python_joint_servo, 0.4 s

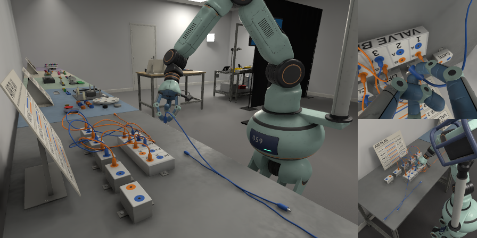R joints 29 26 111 62 45 -133, 498 -123 156, 43 42 -80, 44 68 59, 18, tips 0 29 102, 11 -1 142, -11 -3 142. Torso joints 286. Base. Camera 876 538 390, -53 -80 -30, -84 55 1
arm.servo_j([0.515, 0.452, 1.929, 1.087, 0.780, -2.316])
arm.gripper.move(0.018)
arm.move_thumb(0.000, 0.029, 0.102)
arm.move_index(0.011, -0.001, 0.142)
arm.move_middle(-0.011, -0.003, 0.142)
torso.move(0.286)
base.move(0.000, 0.000, 0.000)

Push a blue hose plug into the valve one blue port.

arm.servo_j([0.459, 0.623, 1.911, 1.533, 0.922, -2.519])
arm.gripper.move(0.015)
arm.move_thumb(0.000, 0.029, 0.103)
arm.move_index(-0.008, -0.004, 0.131)
arm.move_middle(0.008, -0.003, 0.131)
